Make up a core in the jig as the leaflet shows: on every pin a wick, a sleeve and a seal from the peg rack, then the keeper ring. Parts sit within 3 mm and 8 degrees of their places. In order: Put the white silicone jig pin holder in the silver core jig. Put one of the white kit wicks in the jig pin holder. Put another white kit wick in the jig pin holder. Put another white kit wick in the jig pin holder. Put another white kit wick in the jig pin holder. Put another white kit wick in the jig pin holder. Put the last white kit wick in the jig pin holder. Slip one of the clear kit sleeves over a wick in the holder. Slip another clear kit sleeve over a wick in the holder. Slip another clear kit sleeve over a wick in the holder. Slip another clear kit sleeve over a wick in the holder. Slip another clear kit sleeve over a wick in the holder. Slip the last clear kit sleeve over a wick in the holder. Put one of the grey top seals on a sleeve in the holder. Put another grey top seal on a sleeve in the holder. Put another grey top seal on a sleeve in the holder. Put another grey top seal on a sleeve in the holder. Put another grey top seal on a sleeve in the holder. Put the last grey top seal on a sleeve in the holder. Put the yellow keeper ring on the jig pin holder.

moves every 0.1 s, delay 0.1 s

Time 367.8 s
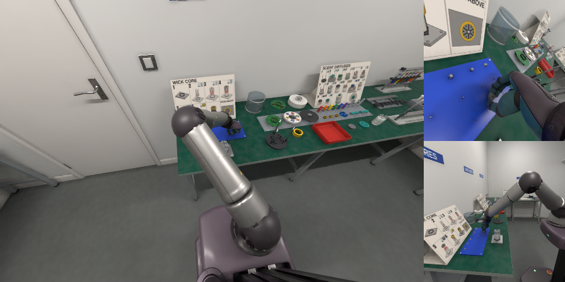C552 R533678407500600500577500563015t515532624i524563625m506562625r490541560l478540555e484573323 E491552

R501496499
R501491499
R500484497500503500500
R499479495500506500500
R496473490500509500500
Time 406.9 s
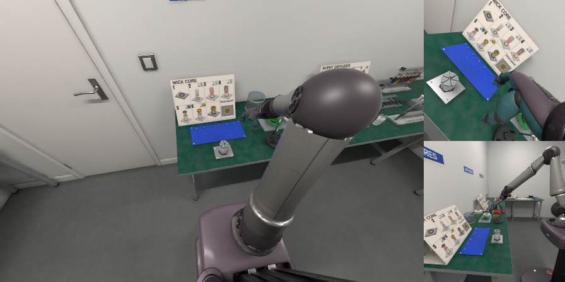C552 R553635383500600500456500590076t515501624i523593626m506593625r490540566l478539560e544533293 E491552

R565494518500508500500
R567497518500509500500e524514522
R569500518500509500500
R572501518500509500500
R575501519501508499500
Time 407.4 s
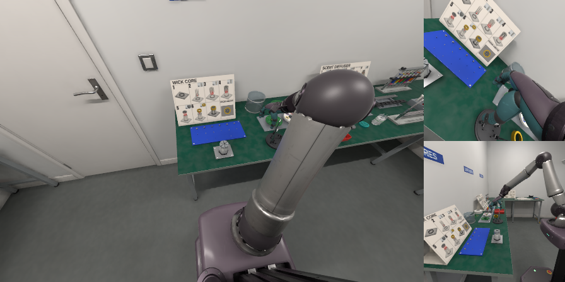C552 R579634390500600499466501594077t515501624i523593626m506593625r490540566l478539560e553539302 E491552

R577501521
R577501522501503499500e540533529
R574500522e542537528
R570500521500501500500e542540526
R566502520e541544525
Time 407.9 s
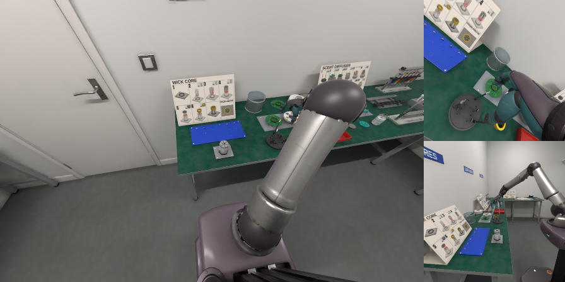C552 R609634399500600500472500596077t515501624i523593626m506593625r490540566l478539560e567552313 E491552

R562506519
R558513517
R554519514
R546525511
R538531509
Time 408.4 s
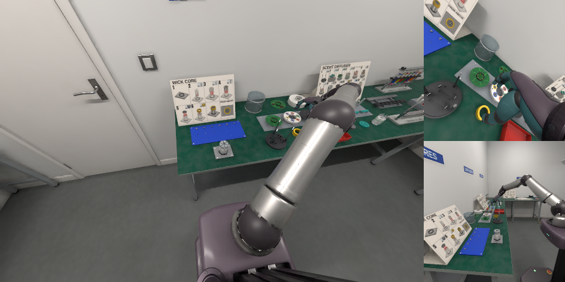C552 R633638406500600499472501596077t515501624i523593626m506593625r490540566l478539560e583573322 E491552

R530538507
R522544505
R514547502
R507546500
R502538500
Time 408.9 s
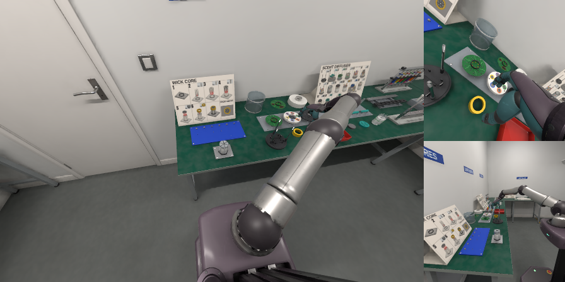C552 R644655409500600499472501596077t515501624i523593626m506593625r490540566l478539560e590590325 E491552

R499530499e505513500
R499520499
R499512499
R500506499
hold
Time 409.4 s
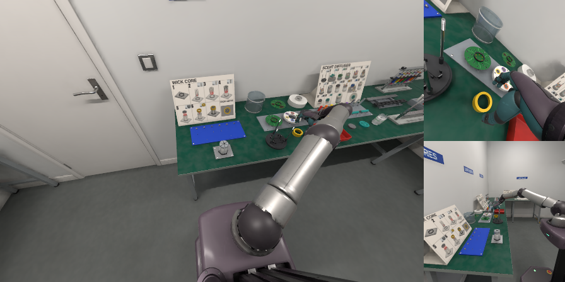C552 R644665409500600499472501596077t515501624i523593626m506593625r490540566l478539560e592594325 E491552

hold
hold
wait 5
R498499498
hold
hold
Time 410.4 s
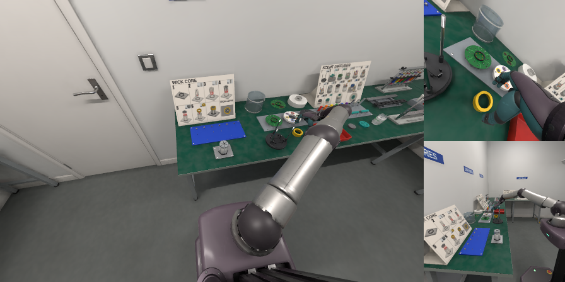C552 R644666409500600500473500596077t515501624i523593626m506593625r490540566l478539560e592594325 E491552

hold
R499498499
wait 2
R500503499t500503500m500499500r500500499l501500499
R500509499
R500515500
R500518500t500502500i500499500m500498500r500500499
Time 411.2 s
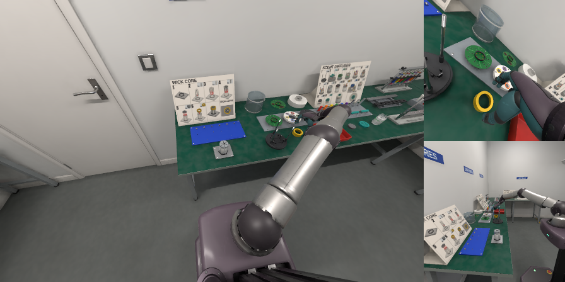C552 R644667409500600500472500596074t515503624i523593626m506592625r490540565l479539559e592595325 E491552

R500521500t500499500i500498500r500500501l500500501
R501521500t500499500m500499500
R501518499
R500514499
R499509499
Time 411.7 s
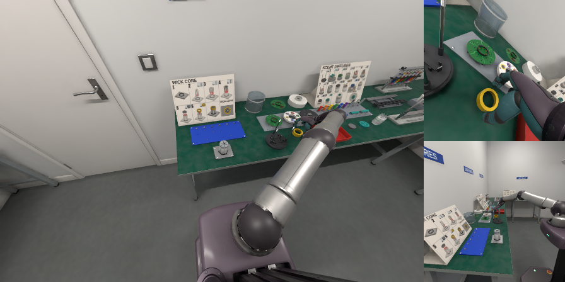C552 R645675409500600499472501596072t515503624i523591626m506590625r490540566l479539560e593601326 E491552

R499506499
hold
hold
hold
hold
